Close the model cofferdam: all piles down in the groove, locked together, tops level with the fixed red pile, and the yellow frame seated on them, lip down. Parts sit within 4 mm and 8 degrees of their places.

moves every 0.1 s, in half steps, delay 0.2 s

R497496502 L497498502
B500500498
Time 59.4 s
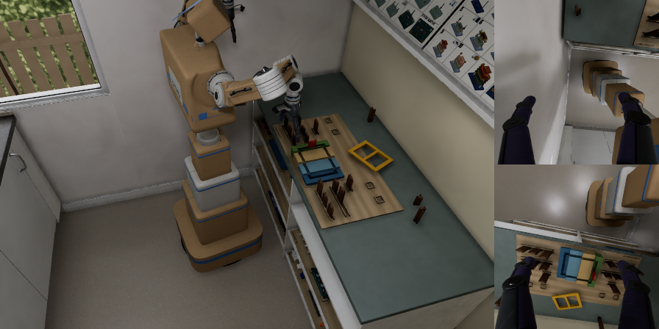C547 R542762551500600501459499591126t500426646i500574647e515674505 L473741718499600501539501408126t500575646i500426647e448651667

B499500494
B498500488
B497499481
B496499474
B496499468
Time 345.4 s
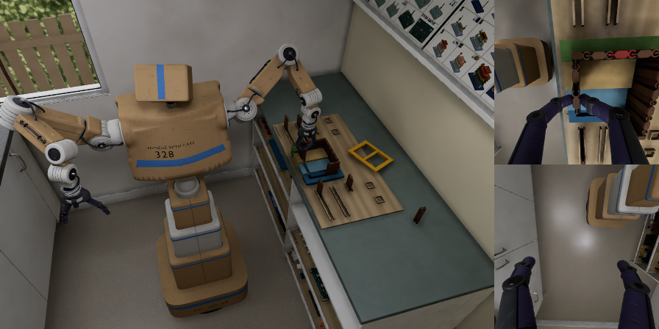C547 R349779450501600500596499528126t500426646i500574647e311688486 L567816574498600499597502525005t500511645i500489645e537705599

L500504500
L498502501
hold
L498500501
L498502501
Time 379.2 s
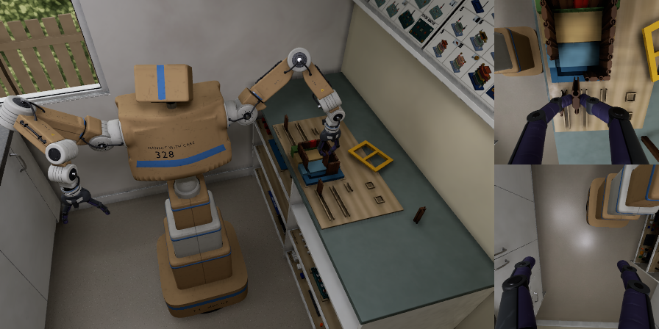C547 R349779450500600501596499528126t500426646i500574647e311688486 L583799552500600500597500524005t500511645i500489646e543690575

L455498522
L477498511
hold
hold
hold
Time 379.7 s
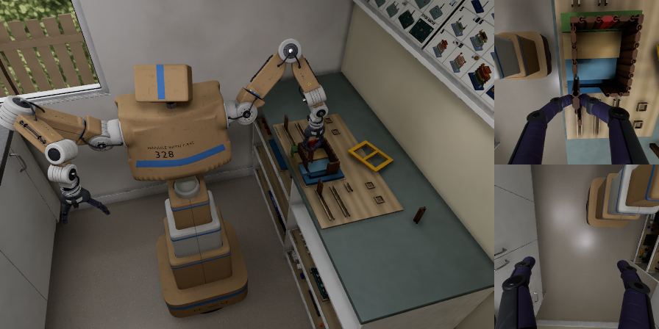C547 R349779450500600501596499528126t500426646i500574647e311688486 L571799557500600500597500525005t500511645i500489646e538687579

hold
hold
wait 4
L497500502498500501500
L496504505497502502500
L498502504497502502500
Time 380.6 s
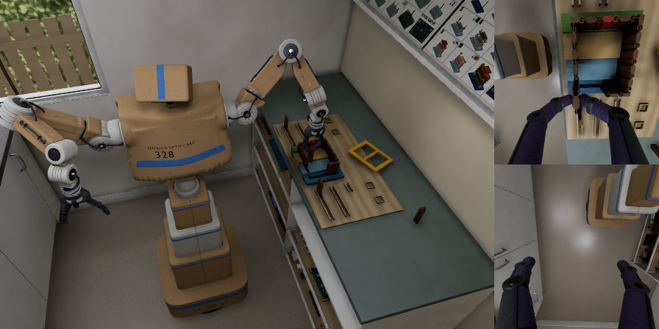C547 R349779450501600501596499528126t500426646i500574647e311688486 L571800557500600500597500525005t500511645i500489646e538687579

hold
hold
hold
hold
hold
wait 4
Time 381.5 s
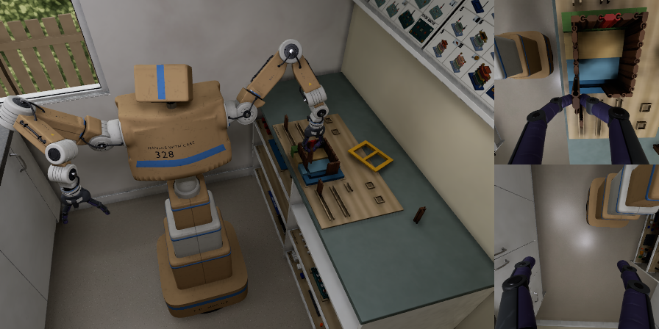C547 R349779450501600501596499528126t500426646i500574647e311688486 L571800558498600498597502524005t500511645i500489646e538688580

L499498503500498500500
hold
L497498502
L497500502
hold
L499500503
L498502501
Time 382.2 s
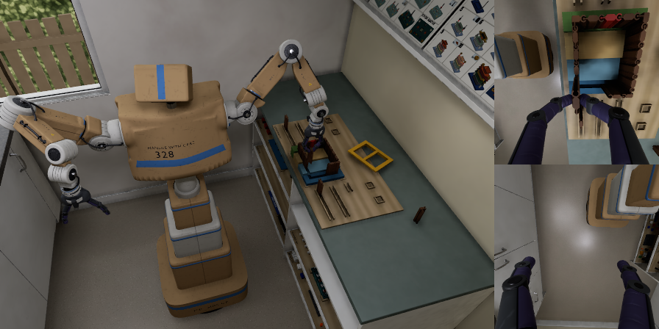C547 R349779450500600501596499528126t500426646i500574647e311688486 L571801558498600498597502525005t500511645i500489646e539688580

L498504501
L498504504
L498504504
L498506501
L498508501
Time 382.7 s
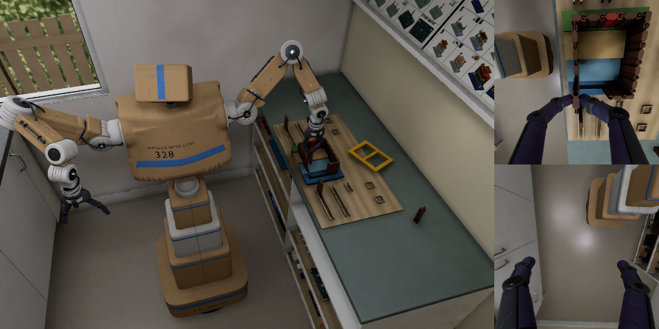C547 R349779450500600501596499528126t500426646i500574647e311688486 L571802558498600498597502525005t500511645i500489646e539689580

L498510501
L499510503
L499508503
L497508502
L497508502
